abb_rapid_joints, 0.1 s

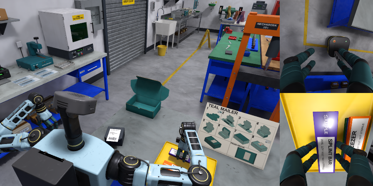R joints 72 80 -71 102 -93 91 30, 440 -421 69, 1 0 -100, -99 15 -1, 45, tips 19 -31 131, 19 30 131, -19 30 131, -19 -30 131. L joints 123 119 -99 132 -77 112 -69, 257 410 150, 1 -17 -98, 4 -98 17, 59, tips 19 38 131, 19 -37 131, -19 -38 131, -19 38 131. Torso joints 628. Base. Camera -357 -436 950, 80 30 -51, 37 -93 2
T_ROB_R: MoveAbsJ [72.3,80.4,-71.5,101.8,-93.2,90.9,29.7], vmax, fine, tool0;
T_ROB_R: g_MoveTo 44.8;
T_ROB_R: Set_thumb [18.7,-30.7,130.7];
T_ROB_R: Set_index [18.6,30.2,130.9];
T_ROB_R: Set_middle [-18.6,30.5,130.9];
T_ROB_R: Set_ring [-18.6,-30.5,130.9];
T_ROB_L: MoveAbsJ [123.3,118.8,-98.7,131.6,-77.4,112.5,-68.6], vmax, fine, tool0;
T_ROB_L: g_MoveTo 58.7;
T_ROB_L: Set_thumb [18.6,37.6,131.0];
T_ROB_L: Set_index [18.6,-37.3,131.5];
T_ROB_L: Set_middle [-18.6,-37.8,131.4];
T_ROB_L: Set_ring [-18.6,38.0,131.3];
Set_torso [627.9];
Set_base [0.0,0.0,0.0];

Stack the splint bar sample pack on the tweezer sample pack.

T_ROB_R: MoveAbsJ [69.7,92.1,-71.8,117.6,-90.2,87.9,33.9], vmax, fine, tool0;
T_ROB_R: g_MoveTo 30.0;
T_ROB_R: Set_thumb [18.7,-20.0,128.6];
T_ROB_R: Set_index [18.6,12.2,126.8];
T_ROB_R: Set_middle [-18.6,12.5,126.9];
T_ROB_R: Set_ring [-18.6,-13.5,126.9];
T_ROB_L: MoveAbsJ [123.2,118.7,-98.8,131.6,-77.5,112.4,-68.7], vmax, fine, tool0;
T_ROB_L: g_MoveTo 59.1;
T_ROB_L: Set_thumb [18.6,37.8,131.0];
T_ROB_L: Set_index [18.6,-37.7,131.5];
T_ROB_L: Set_middle [-18.6,-38.2,131.4];
T_ROB_L: Set_ring [-18.6,38.4,131.3];
